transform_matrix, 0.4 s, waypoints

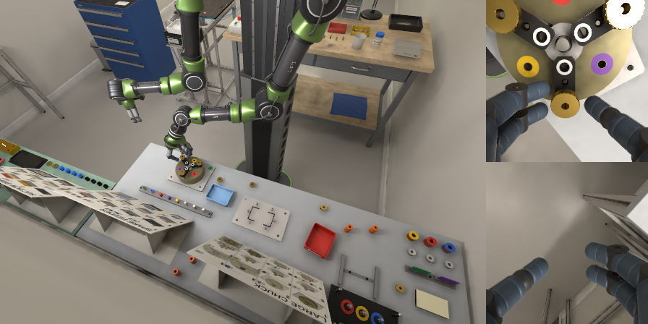R 276 -579 963, -1 0 -100, 64 77 0, 34, tips 0 -26 146, 12 25 147, -12 25 146. L 360 -208 942, -1 0 -100, 87 -49 0, 33, tips 0 25 145, 12 -24 146, -12 -25 147. Base. Camera 762 405 1808, -48 -32 -81, -50 86 -4
right matrix: -0.769 0.639 -0.006 0.276 0.639 0.769 0.003 -0.579 0.007 -0.002 -1.000 0.963; gripper: 0.034; thumb: 0.000 -0.026 0.146; index: 0.012 0.025 0.147; middle: -0.012 0.025 0.146
left matrix: 0.491 0.871 -0.007 0.360 0.871 -0.491 -0.005 -0.208 -0.007 -0.004 -1.000 0.942; gripper: 0.033; thumb: 0.000 0.025 0.145; index: 0.012 -0.024 0.146; middle: -0.012 -0.025 0.147
base: 0.000 0.000 0.000

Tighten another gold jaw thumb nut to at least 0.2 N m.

right matrix: -0.769 0.639 -0.007 0.276 0.639 0.769 0.003 -0.579 0.007 -0.002 -1.000 0.962; thumb: 0.000 -0.027 0.146; index: 0.012 0.025 0.146; middle: -0.012 0.024 0.146
left matrix: -0.228 0.974 -0.001 0.361 0.974 0.228 -0.006 -0.207 -0.006 -0.002 -1.000 0.942
